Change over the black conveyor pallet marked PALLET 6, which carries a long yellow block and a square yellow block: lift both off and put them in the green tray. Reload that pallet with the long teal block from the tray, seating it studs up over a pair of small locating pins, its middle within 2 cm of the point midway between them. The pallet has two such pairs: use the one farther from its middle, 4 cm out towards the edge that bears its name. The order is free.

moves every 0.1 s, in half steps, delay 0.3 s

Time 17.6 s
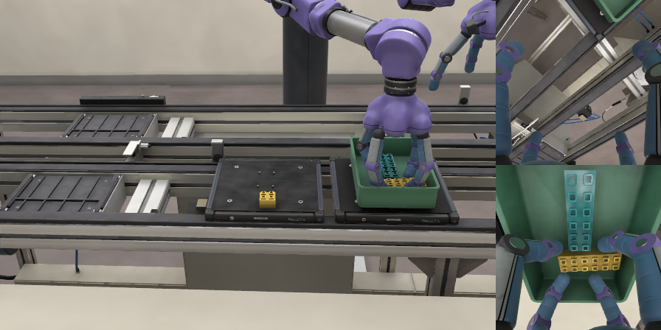C529 R571646501499599489565492425063t500455679i552500679m500537679r466500679 L628612543500600500400500504196t500610679i610500679m500390679r390500679

hold
hold
R500500500
hold
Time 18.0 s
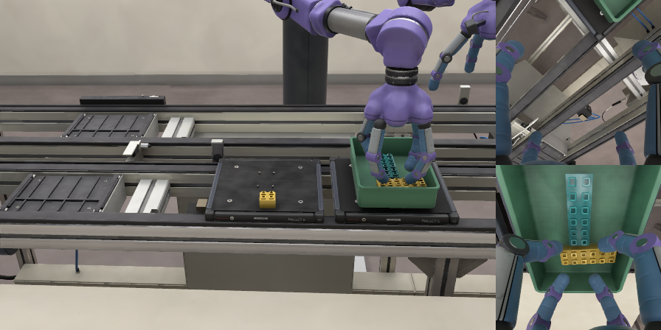C529 R571641502499599489565492425063t500455679i552500679m500537679r466500679 L628612543500600500400500504196t500610679i610500679m500390679r390500679

R500500502t500497500i496500500m500510499r487500500
R501498508502500500500
R502496516
R501494520504500499500
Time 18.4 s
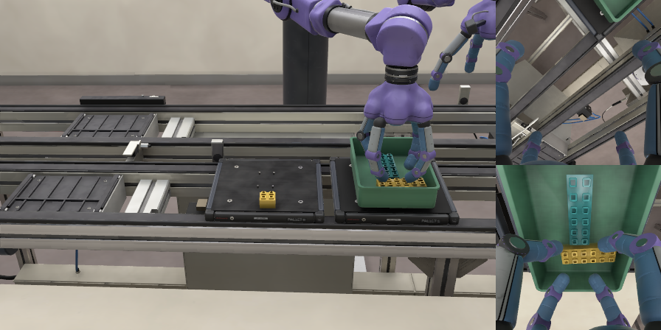C529 R571641502499599489565492425063t500455679i552500679m500537679r466500679 L628612543500600500400500504196t500610679i610500679m500390679r390500679

R502494526506500501500
R502494530506500501500
R505496536506500499500
R505502534506500499500
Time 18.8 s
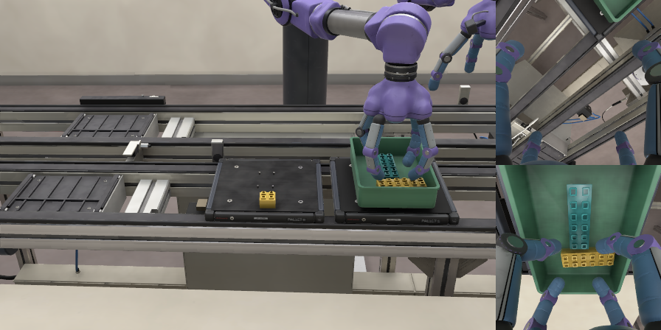C529 R571640505500600491565493424075t500452679i548500679m500547678r453500679 L628612543500600500400500504196t500610679i610500679m500390679r390500679

R504506532508500501500
R504510530508500501500
R504508528506500499500
R504510526506500499500
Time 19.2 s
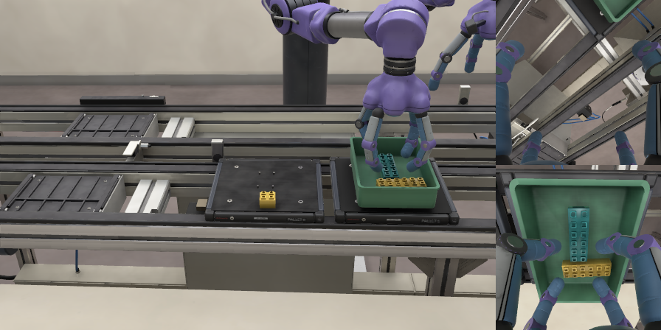C529 R572639512500600494565496424075t500452679i548500679m500547678r453500679 L628612543500600500400500504196t500610679i610500679m500390679r390500679

R503508520
R501504510
hold
hold
